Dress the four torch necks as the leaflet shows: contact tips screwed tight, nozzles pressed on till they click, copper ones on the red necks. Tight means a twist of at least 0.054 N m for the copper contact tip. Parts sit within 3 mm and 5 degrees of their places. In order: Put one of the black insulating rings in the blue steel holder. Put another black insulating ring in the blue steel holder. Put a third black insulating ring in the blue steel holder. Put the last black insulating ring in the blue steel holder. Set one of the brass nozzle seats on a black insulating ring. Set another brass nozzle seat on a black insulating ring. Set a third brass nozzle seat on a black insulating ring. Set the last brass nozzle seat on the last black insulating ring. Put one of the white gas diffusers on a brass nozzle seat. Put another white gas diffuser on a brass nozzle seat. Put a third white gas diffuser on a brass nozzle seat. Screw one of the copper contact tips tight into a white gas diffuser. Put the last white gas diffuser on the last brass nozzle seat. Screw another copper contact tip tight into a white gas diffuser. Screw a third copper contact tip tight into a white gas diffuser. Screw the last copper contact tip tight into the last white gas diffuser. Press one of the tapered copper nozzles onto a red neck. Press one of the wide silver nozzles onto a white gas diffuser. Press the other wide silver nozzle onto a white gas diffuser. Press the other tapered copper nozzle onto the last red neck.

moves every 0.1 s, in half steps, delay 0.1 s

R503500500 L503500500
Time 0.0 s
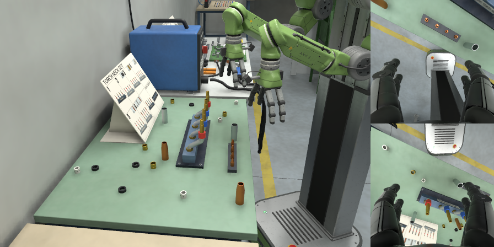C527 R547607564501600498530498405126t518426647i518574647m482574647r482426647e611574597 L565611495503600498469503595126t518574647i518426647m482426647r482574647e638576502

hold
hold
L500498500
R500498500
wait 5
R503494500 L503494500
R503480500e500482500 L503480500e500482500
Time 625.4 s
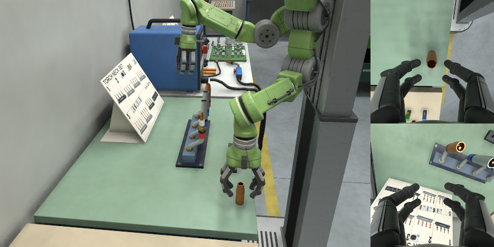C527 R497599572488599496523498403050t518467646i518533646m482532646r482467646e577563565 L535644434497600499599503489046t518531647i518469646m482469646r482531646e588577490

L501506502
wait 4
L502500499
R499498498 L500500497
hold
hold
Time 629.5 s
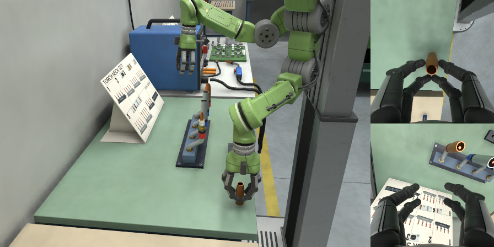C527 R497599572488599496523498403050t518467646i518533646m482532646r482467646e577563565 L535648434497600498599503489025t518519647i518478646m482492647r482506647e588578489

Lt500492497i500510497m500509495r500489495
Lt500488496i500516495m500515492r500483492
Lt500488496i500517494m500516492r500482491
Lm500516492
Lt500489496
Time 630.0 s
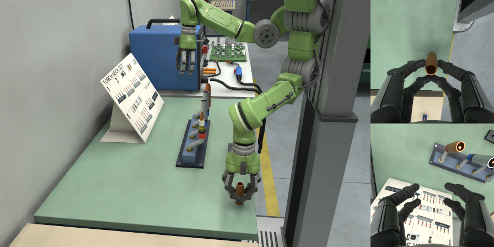C527 R497599572488599496523498403050t518467646i518533646m482532646r482467646e577563565 L535648434497600498599503489020t518516646i518480646m482493646r482504646e588578489

hold
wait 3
Re500498500 Le501510502
hold
L500496500
L500490500
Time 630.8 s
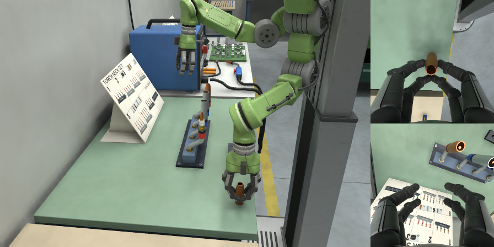C527 R497599572488599496523498403050t518467646i518533646m482532646r482467646e577563565 L535648434497600498599503489020t518516646i518480646m482493646r482504646e588579490

L501482502
L501476502
L497470502
L490468502
L480470506
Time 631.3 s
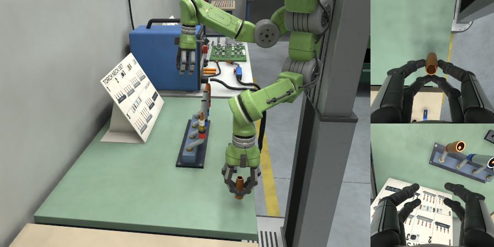C527 R497599572488599496523498403050t518467646i518533646m482532646r482467646e577563565 L534641435497600498599503489020t518516646i518480646m482493646r482504646e589578489

L468474510500502500500
L500500500500500500500
hold
L510504498
hold
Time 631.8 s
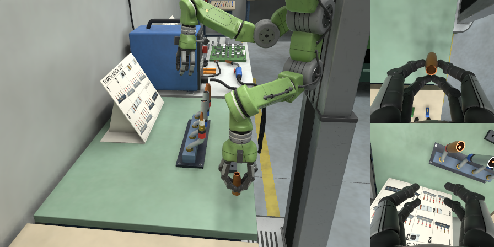C527 R497599572488599496523499403050t518467646i518533646m482532646r482467646e577563565 L533640435497600498599503489020t518516646i518480646m482493646r482504646e589578488

hold
hold
L496500498
L489500495
L484498494
L481498494
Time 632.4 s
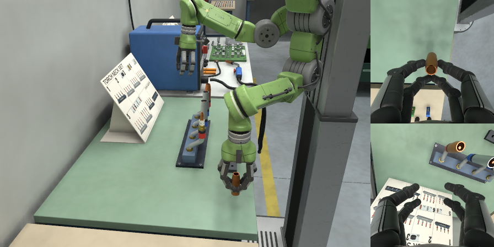C527 R497599572488599496523498403050t518467646i518533646m482532646r482467646e577563565 L531640435497600498599503489020t518516646i518480646m482493646r482504646e588579486

L475498493
L470498492
L466500490
L463500489
L459500487
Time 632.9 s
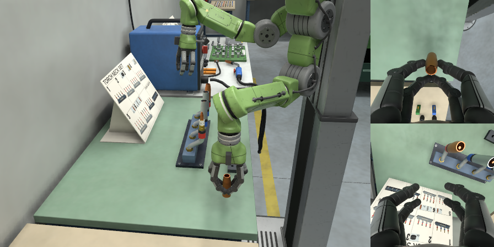C527 R497599572488599496523498403050t518467646i518533646m482532646r482467646e577563565 L523639432497600498599502489020t518516646i518480646m482493646r482504646e583581479

L455500485
L449502487
L445502487
L443496491501502502500
L444490497501504502500
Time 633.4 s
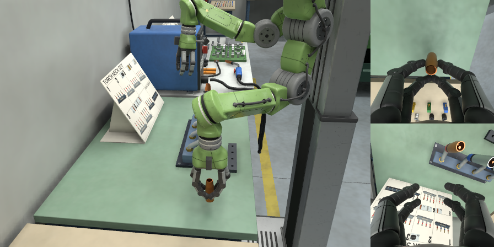C527 R497599572488599496523499403050t518467646i518533646m482532646r482467646e577563565 L509640428498600498599502489020t518516646i518480646m482493646r482504646e572584470

L446486503500508500500
L448482509498514501500
L449480518501518502500
L453478528501520502500
L461474535501520502500
